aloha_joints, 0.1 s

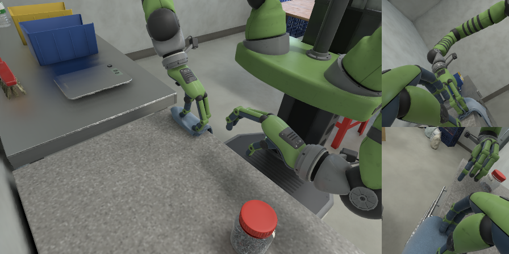R joints 31 59 54 111 -54 37 -39, 541 -49 819, 0 -4 -100, 0 100 -4, 49, tips 14 9 146, 23 73 144, 6 73 144. L joints -1 48 -25 108 -106 -87 20, 540 134 866, 2 -71 -70, -2 70 -71, 63, tips 28 -7 147, 23 -87 145, 7 -83 145. Torso joints 432. Camera 897 365 1238, -51 -58 -64, -78 63 4
[-0.011, 0.845, -0.436, 1.884, -1.849, -1.514, 0.354, 0.53, 0.028, -0.007, 0.147, 0.023, -0.087, 0.145, 0.007, -0.083, 0.145, 0.545, 1.024, 0.940, 1.931, -0.941, 0.649, -0.679, 0.42, 0.014, 0.009, 0.146, 0.023, 0.073, 0.144, 0.006, 0.073, 0.144, 0.432]

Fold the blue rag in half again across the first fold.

[-0.011, 0.844, -0.436, 1.884, -1.849, -1.515, 0.355, 0.46, 0.086, -0.089, 0.108, 0.026, -0.157, 0.118, 0.005, -0.158, 0.133, 0.543, 1.024, 0.935, 1.930, -0.945, 0.650, -0.678, 0.43, 0.014, 0.008, 0.146, 0.023, 0.074, 0.144, 0.006, 0.074, 0.143, 0.432]
